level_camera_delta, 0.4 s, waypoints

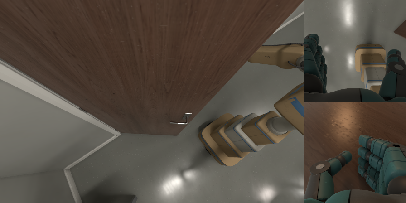R 90 652 359, -69 -56 -46, -67 73 11, 14, tips 0 -22 180, 43 18 183, 14 18 183, -14 18 183, -43 18 183. L 453 940 -365, 0 100 0, -56 0 83, 156, tips 0 97 180, 43 -93 183, 14 -93 183, -14 -93 183, -43 -93 183. Camera 1934, -4 93 37, 100 4 0

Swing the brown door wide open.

R487490401494504497501t500500500i500500500m500500500r500500500l500500500 L500499502500500500500
